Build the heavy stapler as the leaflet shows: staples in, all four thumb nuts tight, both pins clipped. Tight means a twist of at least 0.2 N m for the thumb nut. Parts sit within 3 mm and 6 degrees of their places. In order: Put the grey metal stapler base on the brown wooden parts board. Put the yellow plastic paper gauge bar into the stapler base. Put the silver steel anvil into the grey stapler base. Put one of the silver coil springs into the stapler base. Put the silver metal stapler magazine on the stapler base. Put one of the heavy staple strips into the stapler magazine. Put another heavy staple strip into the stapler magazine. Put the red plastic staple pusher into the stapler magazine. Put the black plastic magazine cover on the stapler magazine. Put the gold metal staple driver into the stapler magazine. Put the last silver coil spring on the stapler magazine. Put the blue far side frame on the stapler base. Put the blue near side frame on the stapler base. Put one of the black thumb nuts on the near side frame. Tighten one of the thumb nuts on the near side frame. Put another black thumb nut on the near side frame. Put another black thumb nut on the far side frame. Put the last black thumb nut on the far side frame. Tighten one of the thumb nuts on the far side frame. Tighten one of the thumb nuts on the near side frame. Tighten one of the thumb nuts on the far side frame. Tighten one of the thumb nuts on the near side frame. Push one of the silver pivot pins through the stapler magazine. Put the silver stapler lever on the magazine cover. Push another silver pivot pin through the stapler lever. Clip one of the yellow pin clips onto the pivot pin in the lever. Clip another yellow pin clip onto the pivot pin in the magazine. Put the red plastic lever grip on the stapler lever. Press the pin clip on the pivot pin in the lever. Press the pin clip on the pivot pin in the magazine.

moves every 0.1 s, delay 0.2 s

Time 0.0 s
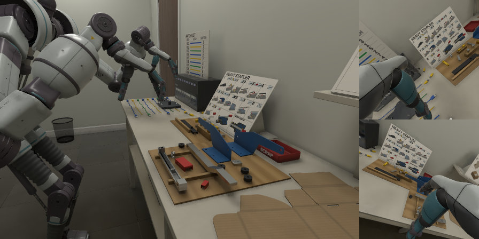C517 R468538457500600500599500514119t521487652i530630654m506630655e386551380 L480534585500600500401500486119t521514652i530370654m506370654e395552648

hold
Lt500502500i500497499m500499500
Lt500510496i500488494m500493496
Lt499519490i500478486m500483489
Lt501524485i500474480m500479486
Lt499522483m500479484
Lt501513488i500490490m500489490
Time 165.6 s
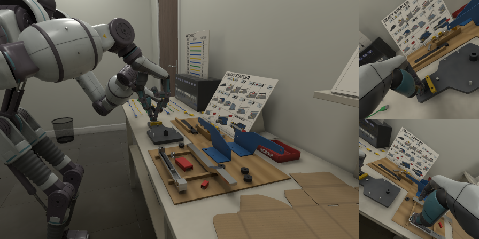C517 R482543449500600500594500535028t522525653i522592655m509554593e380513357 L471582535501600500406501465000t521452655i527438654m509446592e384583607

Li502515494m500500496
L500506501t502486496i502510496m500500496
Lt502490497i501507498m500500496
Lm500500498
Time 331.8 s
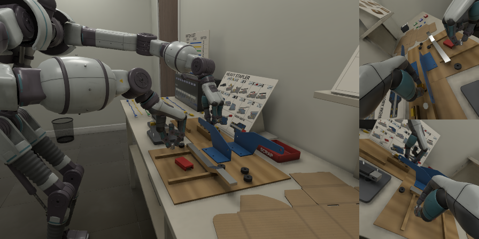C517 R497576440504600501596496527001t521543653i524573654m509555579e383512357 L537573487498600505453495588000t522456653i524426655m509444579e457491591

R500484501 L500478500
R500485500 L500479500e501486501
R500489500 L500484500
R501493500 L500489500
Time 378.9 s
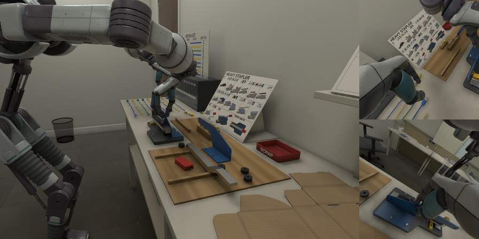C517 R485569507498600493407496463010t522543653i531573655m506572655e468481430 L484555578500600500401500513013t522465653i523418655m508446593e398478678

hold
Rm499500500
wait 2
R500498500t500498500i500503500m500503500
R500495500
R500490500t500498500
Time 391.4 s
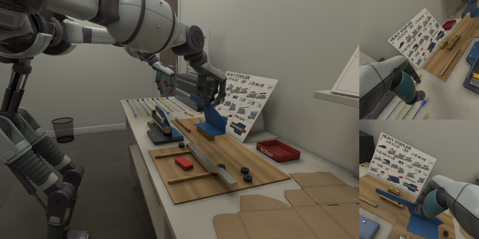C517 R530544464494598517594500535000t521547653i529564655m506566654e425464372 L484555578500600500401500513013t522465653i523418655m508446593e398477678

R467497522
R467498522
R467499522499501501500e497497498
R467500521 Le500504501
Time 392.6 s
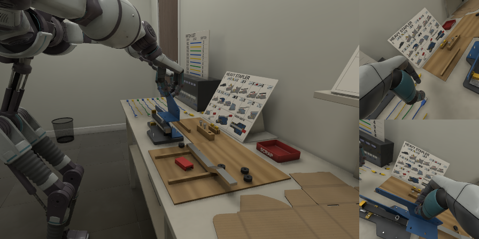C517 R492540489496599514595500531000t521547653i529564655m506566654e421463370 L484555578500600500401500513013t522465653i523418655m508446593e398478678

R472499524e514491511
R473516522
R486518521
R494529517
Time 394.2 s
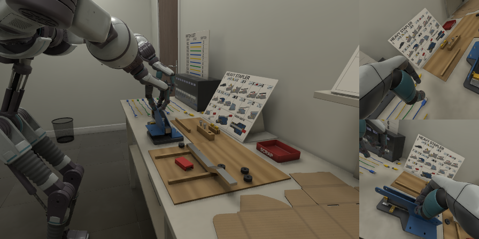C517 R478561506496599514595500530000t522547653i531564655m506566654e436470381 L484555578500600500401500513013t522465653i523418655m508446593e398478678

R500500500
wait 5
R500500501499501499500
R501500501
R501501501499500498500
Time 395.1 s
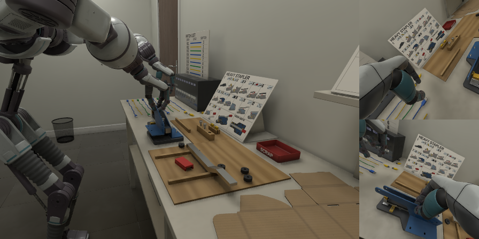C517 R478561505496599514595500530000t522547653i531564655m506566654e436470381 L484555578500600500401500513013t522465653i523418655m508446593e398478678

R501502500498500497500
R500502500
R501502500
R501502501
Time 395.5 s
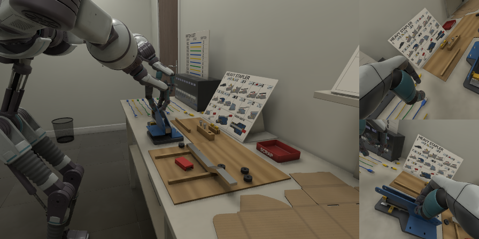C517 R478562506499599512596498529000t522547653i531564655m506566654e437471382 L484555578500600500401500513013t522465653i523418655m508446593e398478678

hold
hold
hold
hold
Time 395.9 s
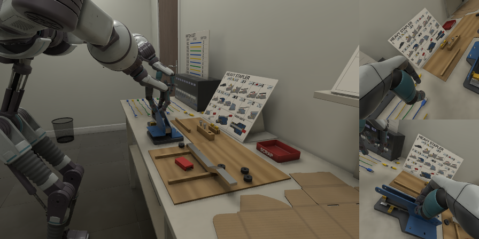C517 R478563506499599512596498529000t522547653i531564655m506566654e438472383 L484555578500600500401500513013t522465653i523418655m508446593e398478678

R500500500
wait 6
Rt504520493
hold
hold
hold
R500500500499500499500
R500500501499499499500
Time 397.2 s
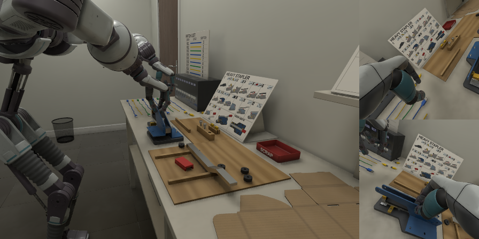C517 R478563506499599512596498529000t522547653i531564655m506566654e438472383 L484555578500600500401500513013t522465653i523418655m508446593e398478678

R500501501
R501502501
R501503500
R501503500
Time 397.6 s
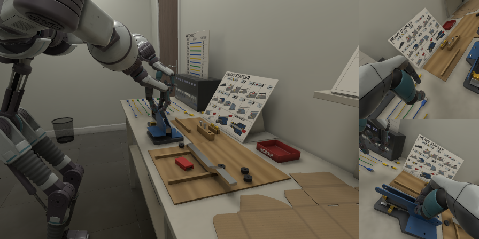C517 R479563506500599511595497530000t522547653i531564655m506566654e438472383 L484555578500600500401500513013t522465653i523418655m508446593e398478678

R500502500
R499502500
R499502500
hold
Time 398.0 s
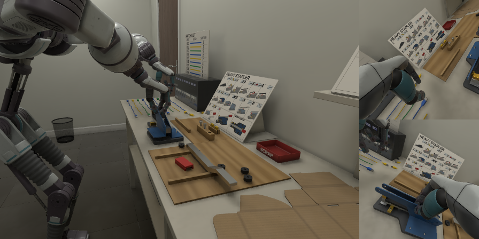C517 R479565506500599511595497530000t522547653i531564655m506566654e439473383 L484555578500600500401500513013t522465653i523418655m508446593e398478678

R500501500
hold
hold
hold
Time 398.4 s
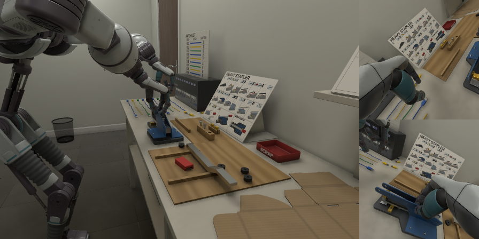C517 R479565506500599511595497530000t522547653i531564655m506566654e439473384 L484555578500600500401500513013t522465653i523418655m508446593e398478678

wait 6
R499499500499499500500
R499500500
R500501500
hold
R500501500
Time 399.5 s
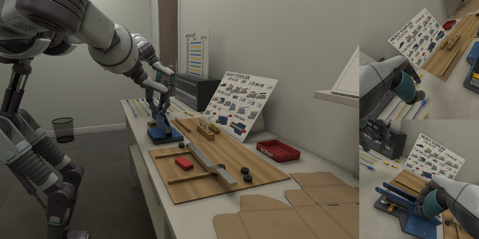C517 R478566506500599510595497531000t522547653i531564655m506566654e439473384 L484555578500600500401500513013t522465653i523418655m508446593e398478678

R499501500
R500501499
R500501499
hold
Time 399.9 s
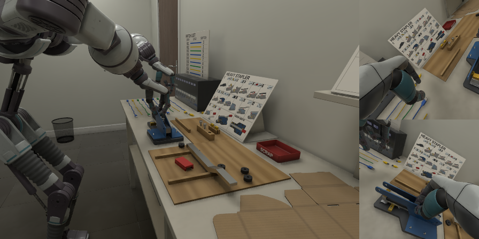C517 R478566506500599510595497531000t522547653i531564655m506566654e439473384 L484555578500600500401500513013t522465653i523418655m508446593e398478678

hold
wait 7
Rt503511497i499494498m500497499
Rt500501500i500499500m500499500
Rt500499500i500501500m500501500
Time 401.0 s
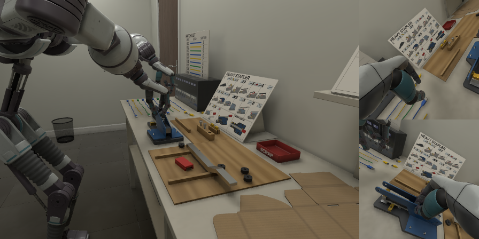C517 R478566506500599510595497531000t522547653i531564655m506566654e439474384 L484555578500600500401500513013t522465653i523418655m508446593e398478678

hold
Rt500500499i500501499m500501499
Ri500501500m500502500
Rt500498500i500504500m500504500
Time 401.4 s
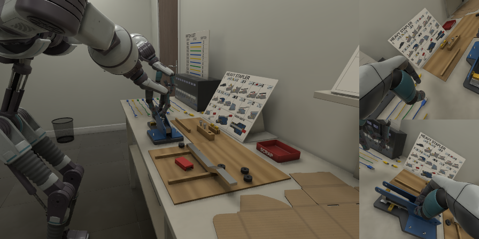C517 R478566506500599510595497531001t522545654i531566655m506567655e439474384 L484555578500600500401500513013t522465653i523418655m508446593e398478678

Rt500497500m500505501
Rt500498500i500502500
Rt501500500m500505501
Rt500502500
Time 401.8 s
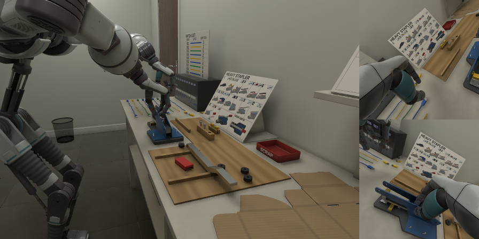C517 R478566506500600510595497531005t522543653i531569655m506569654e439474384 L484555578500600500401500513013t522465653i523418655m508446593e398478678

R500501501
Rm500505502
Rt500501500
R500501500
Re500498500
hold
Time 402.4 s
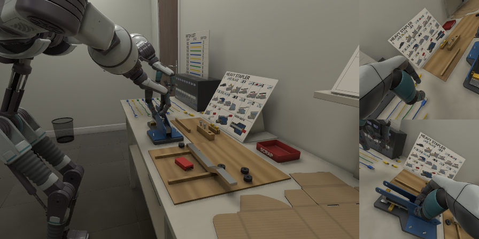C517 R478566506500600510595497531005t522544653i531569655m506571654e439474384 L484555578500600500401500513013t522465653i523418655m508446593e398478678

hold
hold
Rm500504502
hold
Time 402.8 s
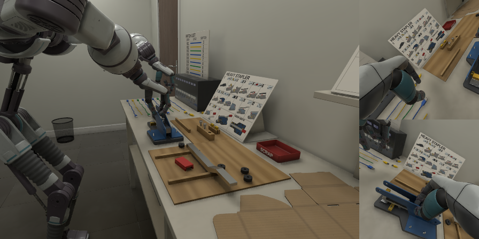C517 R478566506500600510595497531005t522545653i531569655m506571654e439473384 L484555578500600500401500513013t522465653i523418655m508446593e398478678

hold
R501500501
R501498501
R501494501
R501491501m501502502
R500488500m500500501
R499488500i500503500m500498499e498491498
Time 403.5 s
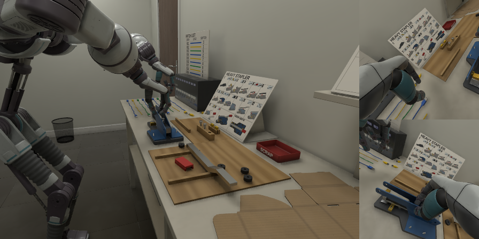C517 R478565506500600510595497531006t522545653i531569655m506574655e439473384 L484555578500600500401500513013t522465653i523418655m508446593e398478678

R500487500m499497498
R500487500
R500488500
R500489500i499500500
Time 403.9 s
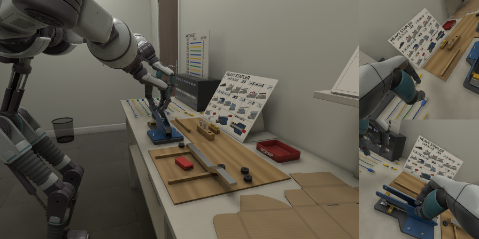C517 R478560506500599510595497531007t522545653i531571655m506573655e438470383 L484555578500600500401500513013t522465653i523418655m508446593e397478678

R500492500
R500495500
hold
hold
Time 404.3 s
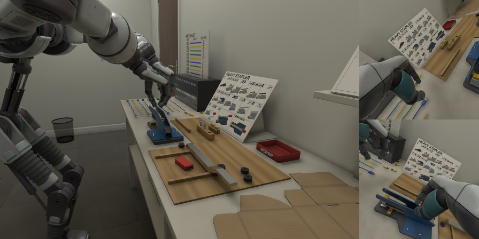C517 R478556506500599510595497531007t522545653i530572655m506572655e437468382 L484555578500600500401500513013t522465653i523418655m508446593e398478678

R500500500
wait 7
Rt499498500i500502500
Rt499488503i499515503m500495496
Rt499468503i497536503m501481473
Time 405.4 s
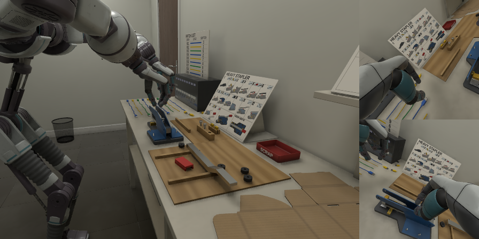C517 R478555506500600510595497531007t522545653i530572655m506572655e437467382 L484555578500600500401500513013t522465653i523418655m508446593e398478678

Rt500454501i494549499m502481452
Rt501454496i493542494m502489451
Rt501469495m501501465
hold
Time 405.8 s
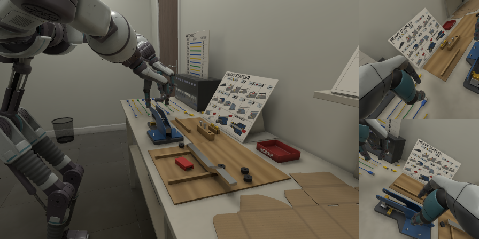C517 R478555506500600510595497531053t521509656i526614657m507551618e437467382 L484555578500600500401500513013t522465653i523418655m508446593e398478678

hold
hold
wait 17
R501500498500498500500t500505501i499500500 L498500498498499500500
R503500495500495500500t500509501i500496500 L497501496496498500500t500504500i499497500
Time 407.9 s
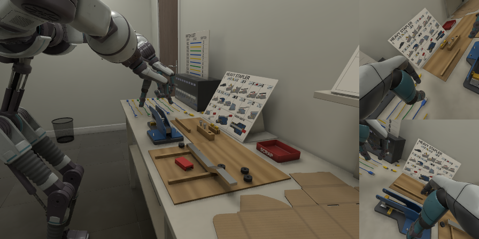C517 R478555506500600510595497531082t522486652i522624655m508555593e437467382 L484555578500600500401500513013t522465653i523418655m508446593e398478678

R505500490499491499500t500512501i500493500e488495489 L494501492492496499500t500507500i499493499
R506499485499487499500t499512501i500490500 L491501488489494499500t500510500i498490499
R507499483498484499500t499511500i499490499 L489500484487493498500t500508500
R508500482498483500500t500511500i500490500 L488502483486492498500
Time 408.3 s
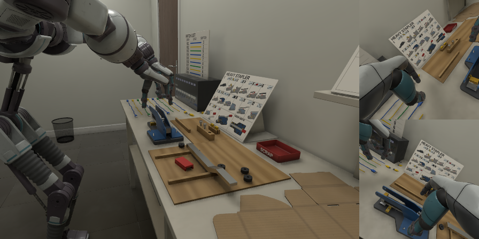C517 R480555503500600509592497539069t522497653i522618655m508555593e434467380 L483555575501600492400501508020t521470653i523414655m508446593e396479679

R509500482498483500500t500512500i500490500e482497486 L488501483485492498500
R510499482499483499500t500512500i500490500e482502486 L489502484484492499500e488515505
R509500482499482499500t500511500i500489500 L488500483484493498500
R508504481498483500500t500510500i500489500e488505490 L485506483485493499500
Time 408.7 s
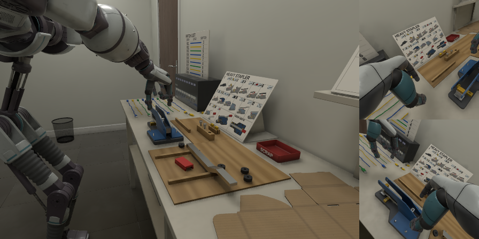C517 R483555496499600506580498560049t521510653i521605655m508555593e427465374 L478555568505596473400504497029t521476653i522408654m508446593e392484681

R511495483498483499500t500509500i501488500e489503492 L488497483485492497500
R508500483498483500500t500509500i501489500 L487504483485492499500
R510500483498482499500t500509500i500495500 L488502483485492499500
R511503481498483499500t500502500i500497500 L487503483485493499500e491517500
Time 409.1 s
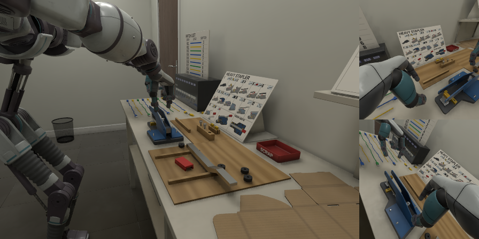C517 R486555488499600503563499578030t521522653i522592655m508554593e421466370 L473555560510588454401504485029t521476653i522408654m508446593e387492682

R513508480498483496500t500503500 L488504483485492498500
R514514479497484494500t500500499i500497500m500500499 L489505482485492498500
R515520478497485492500t501506499i501492499m500500497 L492509480489494499500
R516522478497485491500t500502500i500499500m501500500 L497513481493497499500
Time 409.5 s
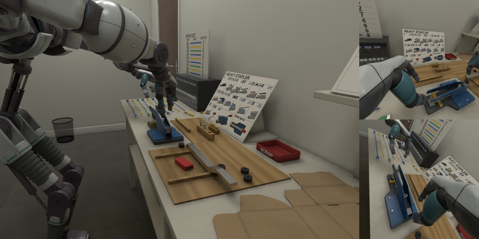C517 R491557481503600500542499591023t521528653i522587655m508554593e419466368 L468556553518577439403501474029t521476653i522408654m508446593e384499682

R518523478498485491500t500504500i500496499m501500500 L501515482e512518490
R519523478498485491500t499499501i499504501m500500502 L504516484
R519523478498485491500t500499500i500502500 L505515485
R517524479497486492500e502510501 L504515486
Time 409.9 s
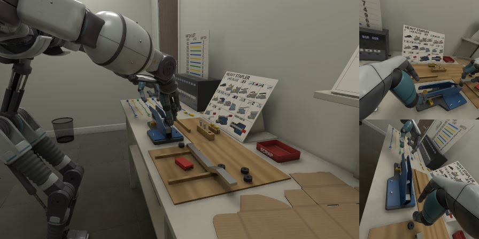C517 R498566472515599499522498598017t522531653i523583654m509554592e418471367 L467560545521571433405500470029t521476653i522408654m508446593e386508679

R512522484498490494500t500499500i500501500 L504512488
R507520490499494496500 L503509491
R502520495 L501508493
R501515498 L502506495
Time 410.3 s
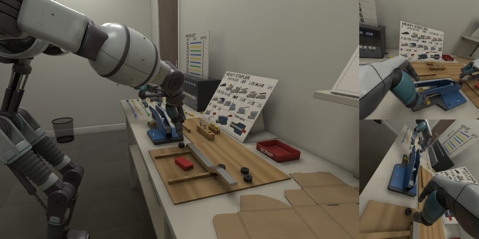C517 R504575464525597499505499600020t521530653i523586655m508554593e419475367 L469566539521571433405500470029t521476653i522408654m508446593e391514675

R500510500 L502505497
R500507500 L501503498
hold
hold
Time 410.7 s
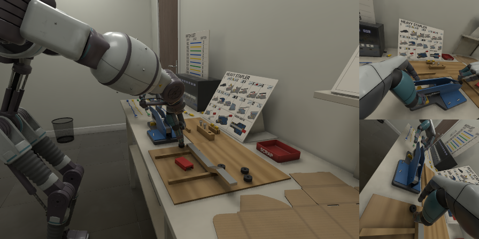C517 R505581463526597499504500600020t521530653i523586655m508554593e420478368 L470568537521571433405500470029t521476653i522408654m508446593e393517673

hold
hold
L500501500
hold
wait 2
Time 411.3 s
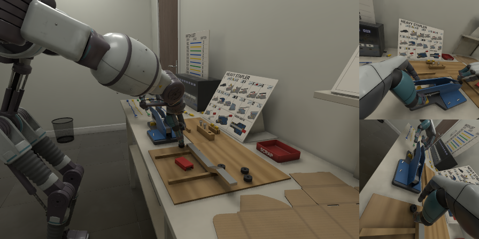C517 R505581463526597499504500600020t521530653i523586655m508554593e420479368 L470568537521571433405500470029t521476653i522408654m508446593e393517673

R500502500 Lt500495500i500502500
R500504501 Lt500493500i500504500
R500508501e504499503
R500510501 Lt500495500i500504500
R500510500 Li501504500
